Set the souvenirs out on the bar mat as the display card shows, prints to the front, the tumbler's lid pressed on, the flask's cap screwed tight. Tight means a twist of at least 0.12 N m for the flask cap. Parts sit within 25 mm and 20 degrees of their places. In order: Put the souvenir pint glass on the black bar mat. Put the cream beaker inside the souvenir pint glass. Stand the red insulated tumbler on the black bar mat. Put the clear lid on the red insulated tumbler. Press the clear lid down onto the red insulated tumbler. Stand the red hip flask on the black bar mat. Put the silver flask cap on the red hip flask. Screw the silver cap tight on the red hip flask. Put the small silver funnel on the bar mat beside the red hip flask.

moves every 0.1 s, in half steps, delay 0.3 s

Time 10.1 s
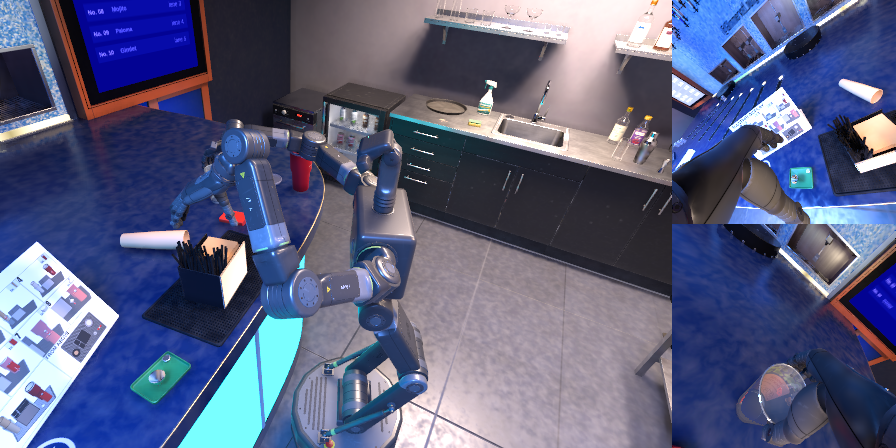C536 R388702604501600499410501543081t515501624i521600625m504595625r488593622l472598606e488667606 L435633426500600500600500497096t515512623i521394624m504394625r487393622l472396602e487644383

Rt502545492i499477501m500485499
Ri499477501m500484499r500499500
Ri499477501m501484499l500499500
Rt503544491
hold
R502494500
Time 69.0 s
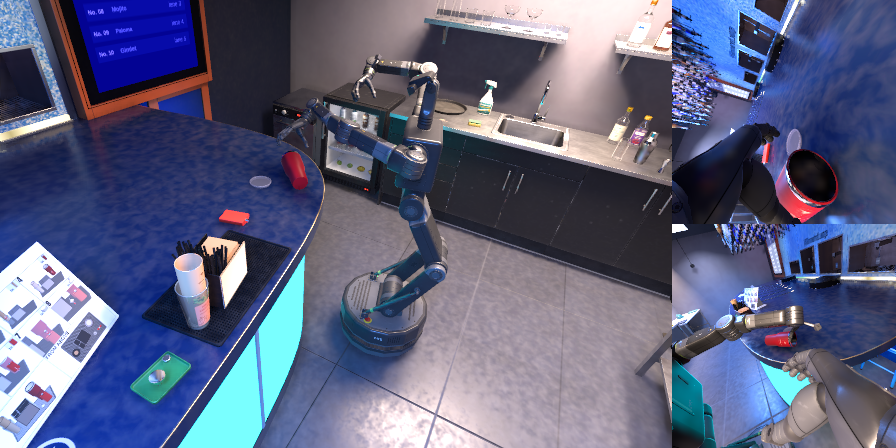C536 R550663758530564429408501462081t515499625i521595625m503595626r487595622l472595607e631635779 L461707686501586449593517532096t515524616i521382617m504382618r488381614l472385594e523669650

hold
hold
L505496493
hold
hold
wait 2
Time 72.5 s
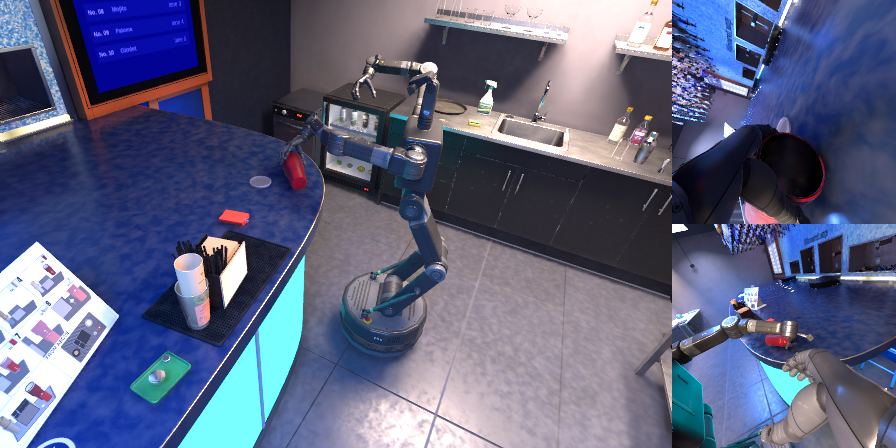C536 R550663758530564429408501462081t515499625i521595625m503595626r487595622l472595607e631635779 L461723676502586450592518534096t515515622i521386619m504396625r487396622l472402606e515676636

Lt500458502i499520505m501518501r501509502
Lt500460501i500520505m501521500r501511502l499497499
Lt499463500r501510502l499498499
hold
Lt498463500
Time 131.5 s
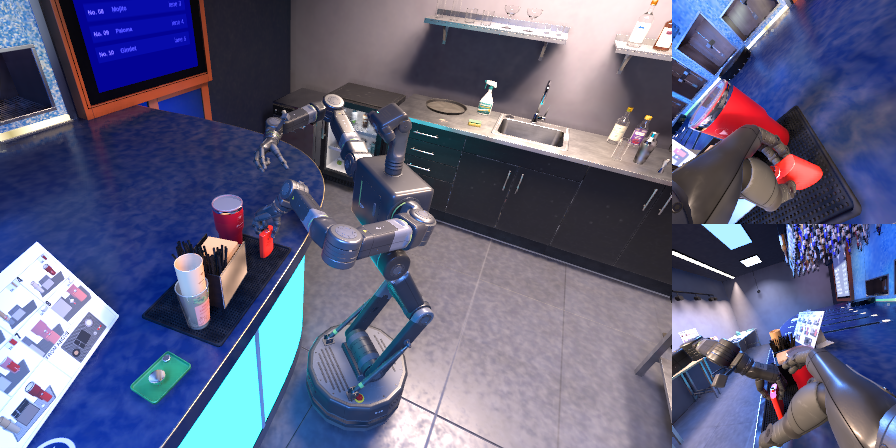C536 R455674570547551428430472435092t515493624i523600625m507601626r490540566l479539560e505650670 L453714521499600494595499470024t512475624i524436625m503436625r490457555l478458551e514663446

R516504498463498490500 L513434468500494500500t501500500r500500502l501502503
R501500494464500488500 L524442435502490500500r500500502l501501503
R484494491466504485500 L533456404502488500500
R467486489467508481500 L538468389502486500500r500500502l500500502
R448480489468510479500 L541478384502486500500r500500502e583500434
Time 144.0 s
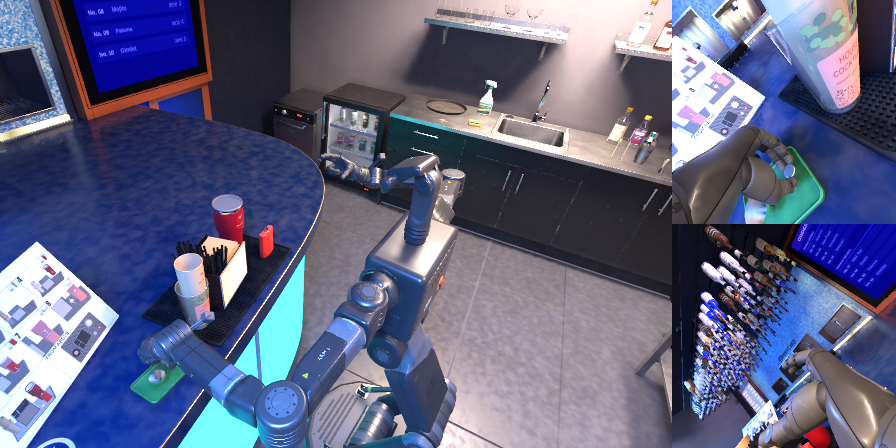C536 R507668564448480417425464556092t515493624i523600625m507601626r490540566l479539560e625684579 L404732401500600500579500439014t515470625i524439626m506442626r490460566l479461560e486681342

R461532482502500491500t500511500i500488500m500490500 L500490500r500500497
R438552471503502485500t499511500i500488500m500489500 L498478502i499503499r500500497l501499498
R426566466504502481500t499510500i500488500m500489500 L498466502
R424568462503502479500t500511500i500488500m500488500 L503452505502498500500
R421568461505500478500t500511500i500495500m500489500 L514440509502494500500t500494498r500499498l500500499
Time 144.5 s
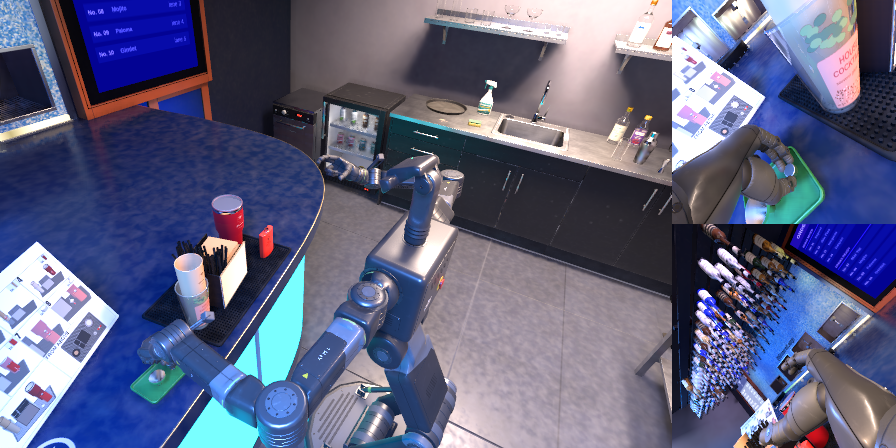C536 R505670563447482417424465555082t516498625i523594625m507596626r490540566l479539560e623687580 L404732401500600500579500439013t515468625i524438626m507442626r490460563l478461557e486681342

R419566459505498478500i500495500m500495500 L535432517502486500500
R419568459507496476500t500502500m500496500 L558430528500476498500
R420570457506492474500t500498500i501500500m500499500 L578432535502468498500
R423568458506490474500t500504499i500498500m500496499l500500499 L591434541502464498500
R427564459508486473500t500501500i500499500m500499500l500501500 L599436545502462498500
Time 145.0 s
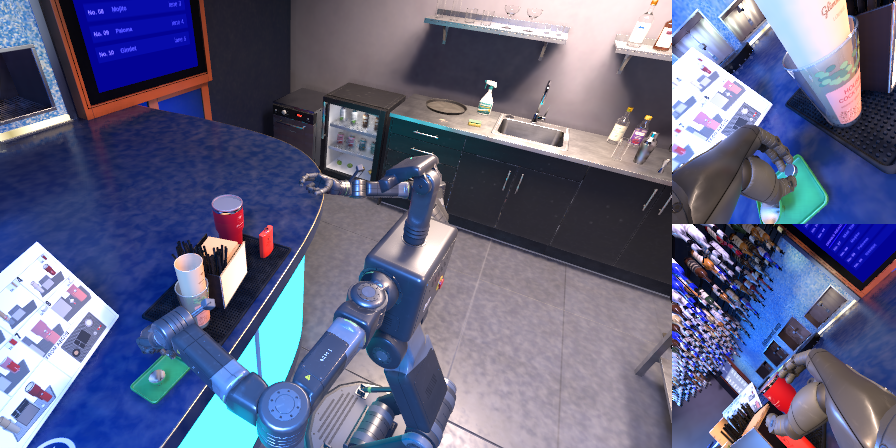C536 R486686554445493416420476554050t515514625i523580625m507579626r490540566l479539560e609699583 L407721403500600501582501442013t515468625i524439625m507443626r490459560l479460555e487680341

R435558459509484475500t500505499i500497500m500497499l500501500 L600438549501462496500
R444548464509484477500t500500501i500499500m500501500l500500501 L595440558501462496500
R452542468508488482500t500499500i500501500 L589444568501462496500
R462532476507490486500t500499500i500501500 L583446577499462496500
R471526482504492489500e452472497 L577450583497462497500e398458583
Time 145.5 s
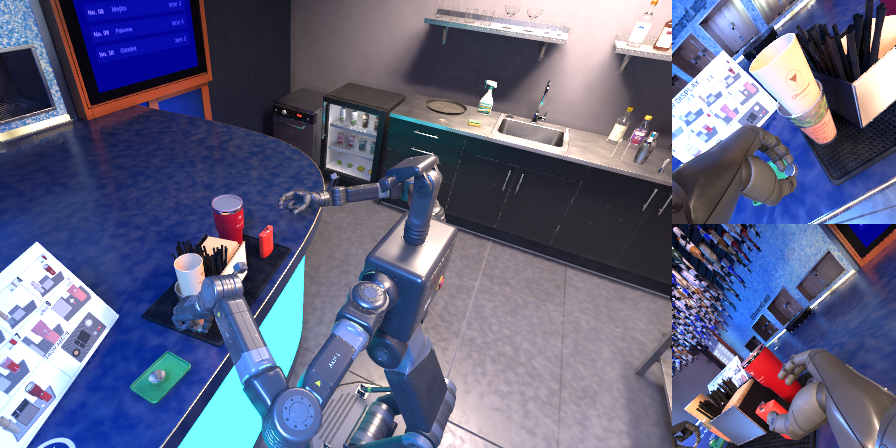C536 R468703543454508411411491545046t515516624i524577625m507577625r490540566l479540559e588696586 L427706412501600503595500468013t515468624i524439625m507443626r490459560l479460555e490680339

R481516488502494491500e467478497 L570450591497464497500
R491508496e481486498 L563454596497464497500e401422621
R498502498 L559458603497466495500e420398633
R502498500 L554462609495468497500e448374639
L550462612495468497500e477362641
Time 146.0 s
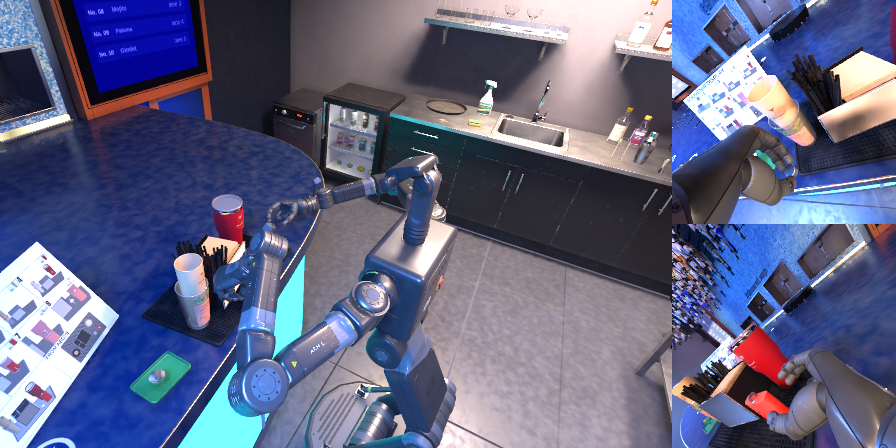C536 R459711537464517408407500537046t515516624i524578625m507577625r490540566l479539560e574689586 L446693429501600503600499499013t515468624i524439625m507443626r490459560l479460555e471673354

L548466612496468499500e501366639
L546468612496468499500e522372641
L541474614496470499500e542380640
L530480614498470498500e558394635
L522486614498470500500e560422634
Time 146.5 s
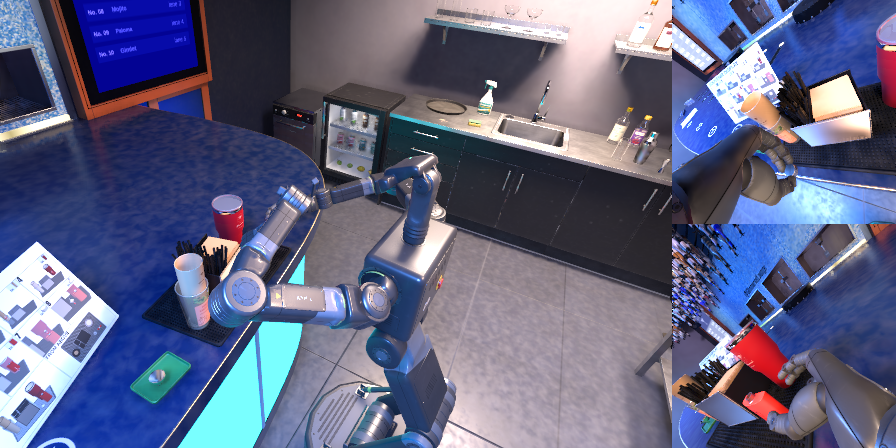C536 R459712537464517408407500537046t515516624i524578625m507577625r490540566l479539560e573689586 L458685455503600501597497526013t515468624i524439625m507443626r490459560l479460555e460645386

L514494614498472500500e545458635
L506506616500474500500
L491520613500476502500
L474532609503478503500
L463540597503482503500
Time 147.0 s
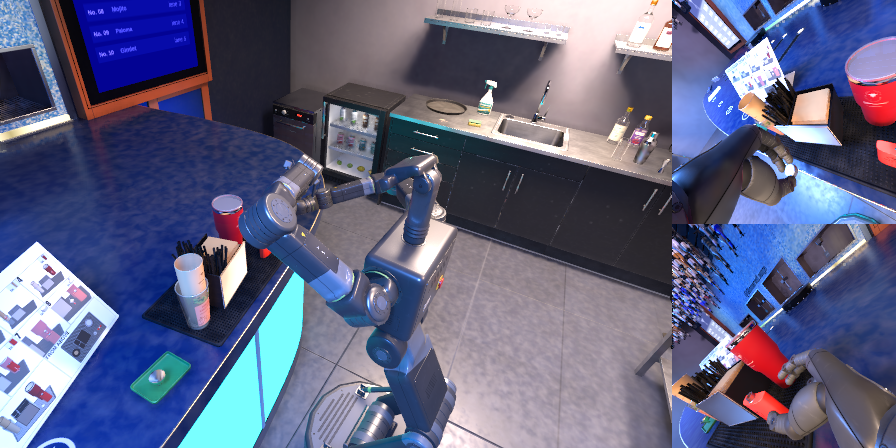C536 R459712537464517408407500537046t515516624i524578625m507577625r490540566l479539560e574689586 L465681482503600498587498549013t515468624i524439625m507443626r490459560l479460555e472623419

L458546586503486503500
L461544571503488503500
L468538557503492503500e500552562
L475528543503494503500e494552546
L480522531502496502500e490552537
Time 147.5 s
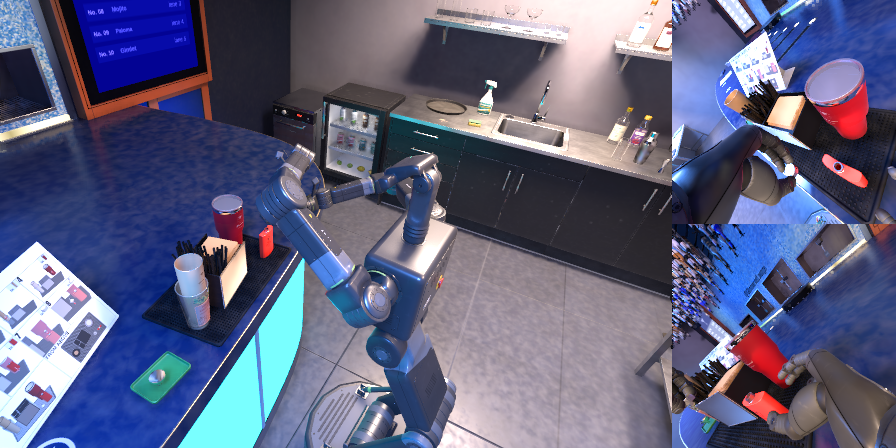C536 R459712537464517408407500537046t515516624i524578625m507577625r490540566l479539560e574689586 L459688508502600498577500564012t515468624i524439625m507443626r490459560l479460555e475630447

L486514520502496502500e492542527
L492506510e493530516
L497500503e496518509
hold
hold
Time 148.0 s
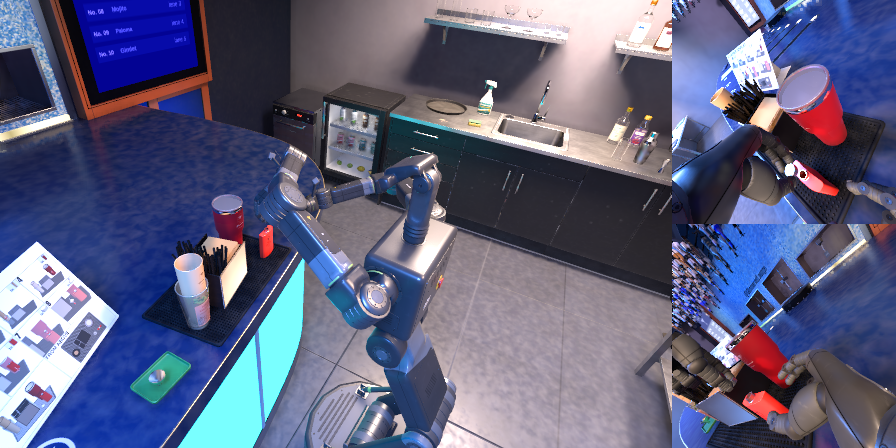C536 R459712537464517408407500537046t515516624i524578625m507577625r490540566l479539560e574689586 L453695519501600500573500568012t515468624i524439625m507443626r490459560l479460555e474642458

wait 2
L501498496
R501498494 L500498492
L502498489
hold
R501496496
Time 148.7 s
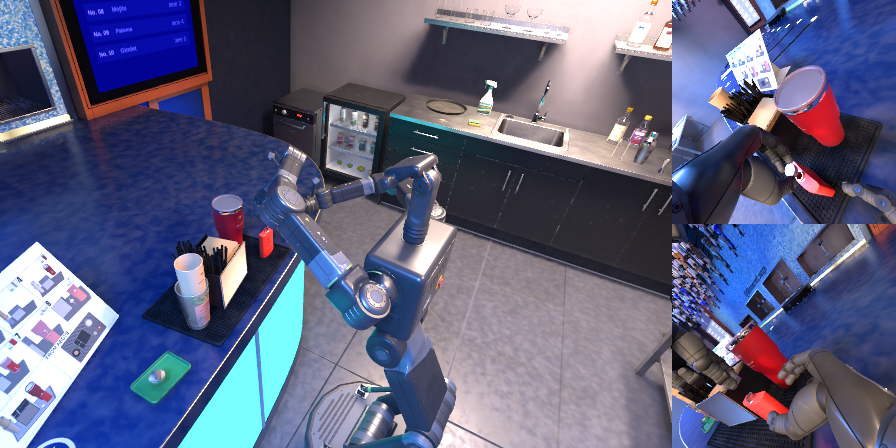C536 R459712537464517408407500537046t515516624i524578625m507577625r490540566l479539560e574689586 L453696520500600500573500568012t515468624i524439625m507443626r490459560l479460555e474644459

hold
hold
R494508475
R489516451
R484520440502500500500
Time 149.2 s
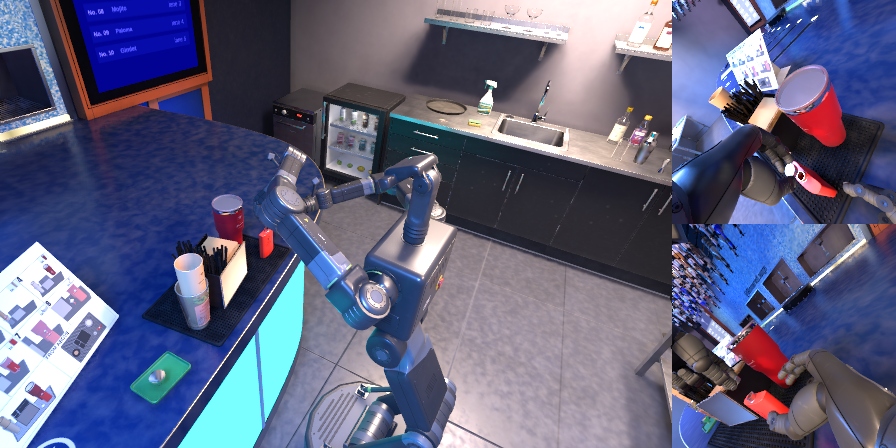C536 R459712537464517408407500537046t515516624i524578625m507577625r490540566l479539560e574689586 L453696519500600500573500568012t515468624i524439625m507443626r490459560l479460555e473644458

R484516448
R486512458
R490510467
R492506475
R496504481
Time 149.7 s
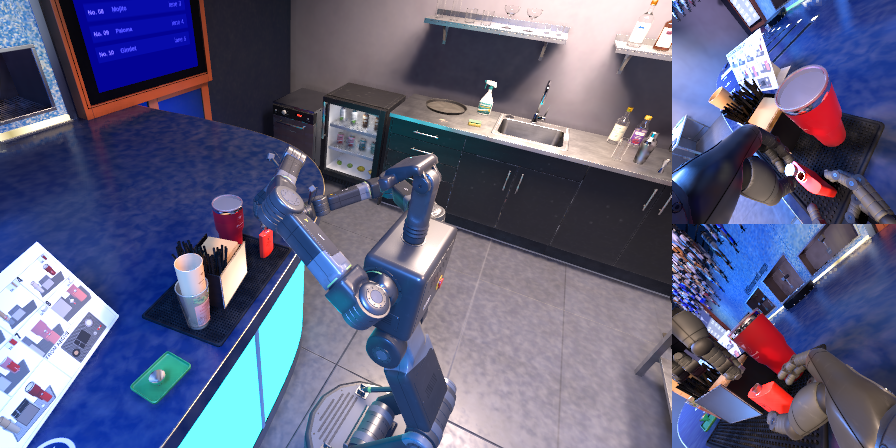C536 R456715527464518409407500537046t515516624i524578625m507577625r490540566l479539560e569693585 L453696519500600500573500568012t515468624i524439625m507443626r490459560l479460555e473644458

R496502484
hold
hold
hold
Rt500503500i500497500m500497500
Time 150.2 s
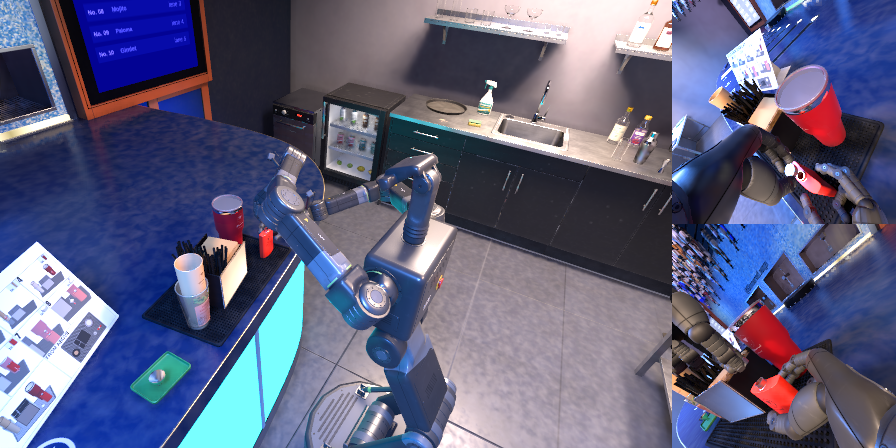C536 R454717523464518409407500537046t515516624i524578625m507577625r490540566l479539560e566696583 L453696519500600500573500568012t515468624i524439625m507443626r490459560l479460555e473644458

Rt500505500i500495500m500495500
Rt500505500i500495500
Rt500504500i500495500m500495500
Rt500504500i500495500m500495500
Rt500504500i500495500m500495500
Rt500504500i500495500m500495500
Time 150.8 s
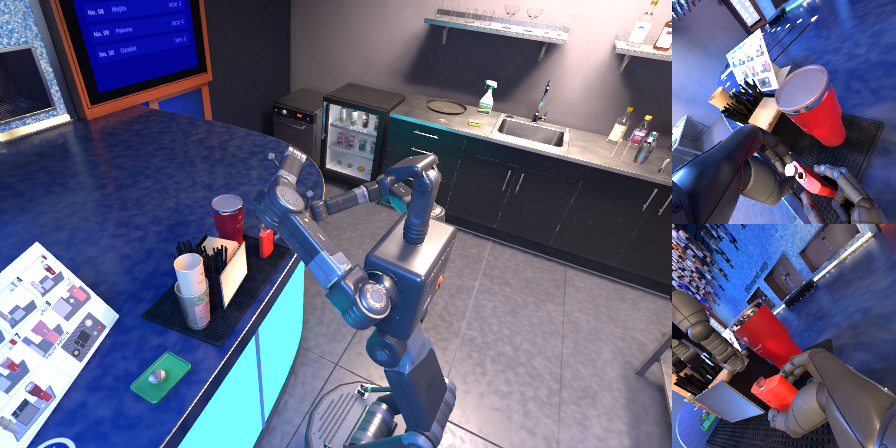C536 R454717523464518409407500537037t515521624i524573625m507573625r490540566l479539560e566696583 L453696519500600500573500568012t515468624i524439625m507443626r490459560l479460555e473644458

Rt500504500i500495500m500495500
Rt500504500i500495500m500495500
Rt500504500i500495500m500495500
Rt500504500i500495500m500495500
Rt499500500i500495500m500499500
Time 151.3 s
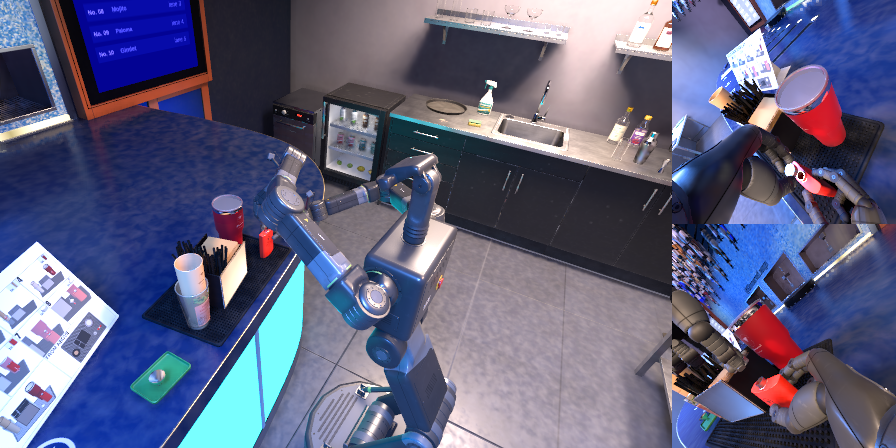C536 R454717523464518409407500537024t515526624i524565625m507565625r490540566l479539560e566696583 L453696519500600500573500568012t515468624i524439625m507443626r490459560l479460555e473644458

Rt500508498i499496499m499496498l500500499
Rt502524492i498490496m499490495r500500498l500500498
Rt505538483i497484492m499483491r500500497l501500497
Rt505540480i497481491m499481490
Ri497480491m499480490r500500497l501501497
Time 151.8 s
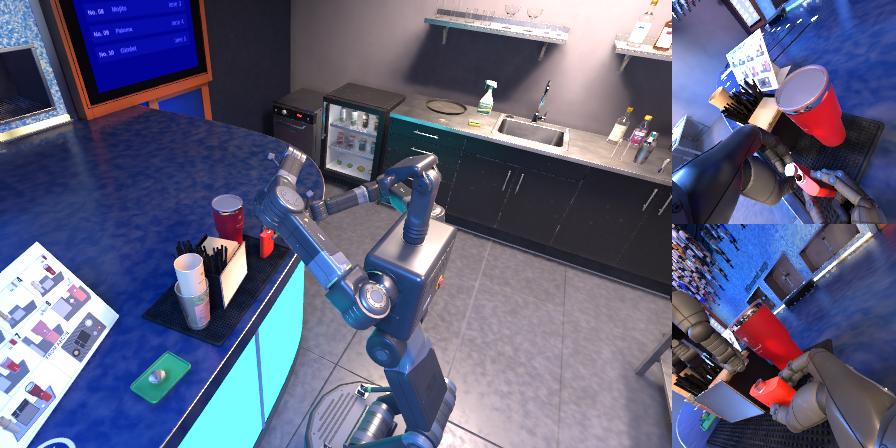C536 R454717523464518409407500537018t515528624i524560626m506562625r490540566l479539560e566696583 L453696519500600500573500568012t515468624i524439625m507443626r490459560l479460555e473644458

Rr500500497
Rt505538481l500500498
Ri495481492r500500497l500500498
hold
Rt506539481r500501497l500501498
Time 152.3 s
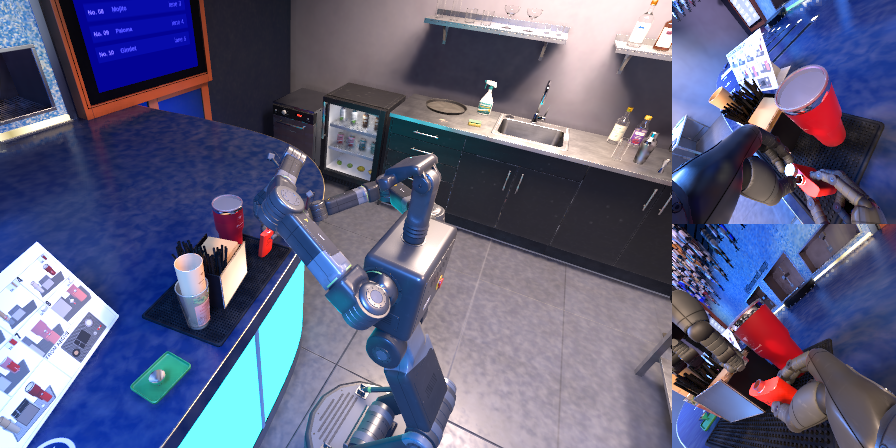C536 R454717523464518409407500537015t515530624i526559625m511561625r490540561l479540555e566696583 L453696519500600500573500568012t515468624i524439625m507443626r490459560l479460555e473644458

R499498496500500498500 L501500496
R498498498499500494500 L501504496
R498498498498498492500t507539480m494479489r499501498l500501498 L503510495e490518502
R498500498500496490500 L503512495e486524501
R497500497499496488500 L505516495e486524501
R497500497499496488500t508540480r500502499 L505516493e488520501
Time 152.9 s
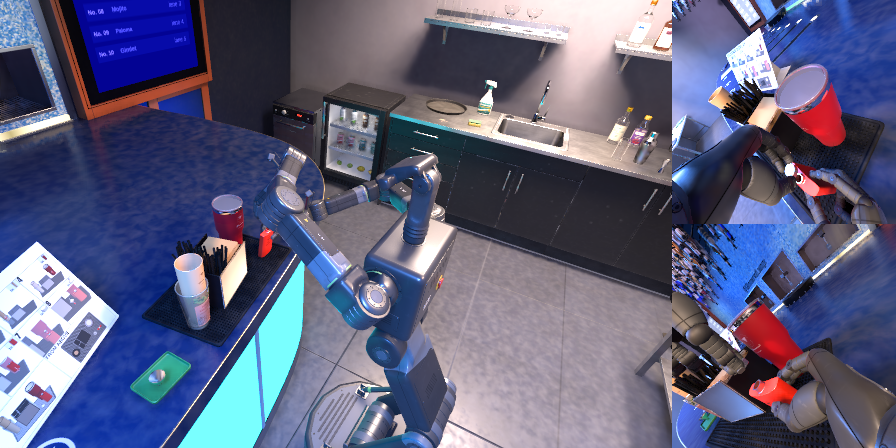C536 R454717523464518408407502537015t515530624i526559625m511561625r491541557l479541553e566695583 L453696519500600500573500568012t515468624i524439625m507443626r490459560l479460555e473644458

R499500496500496490500 L505516493e490520500
R501500496500498492500e487470499 L503510493e492516500
L503504495e496510501
R503498497500500498500
hold
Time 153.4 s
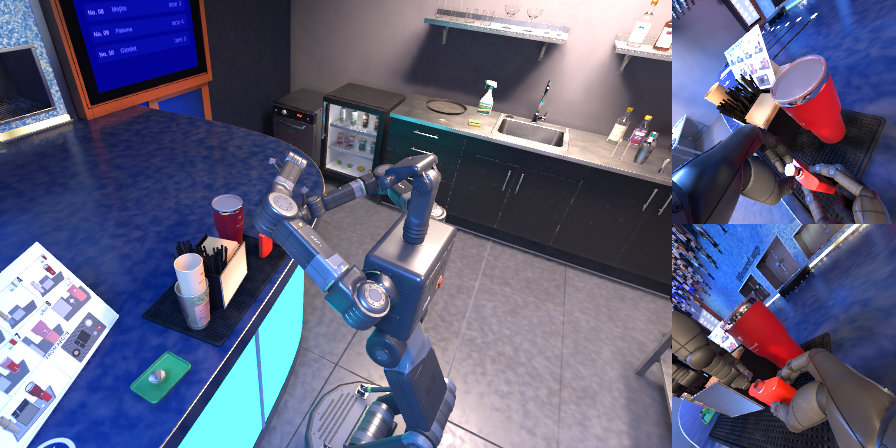C536 R453718523469520407406511534015t516530624i526559625m511561625r490543556l478542551e562687583 L454700519500600500573500568012t515468624i524439625m507443626r490459560l479460555e470649457

R502498498
hold
L500500498
Rt509540479m494478488 L499504496
L497508497
L497508495
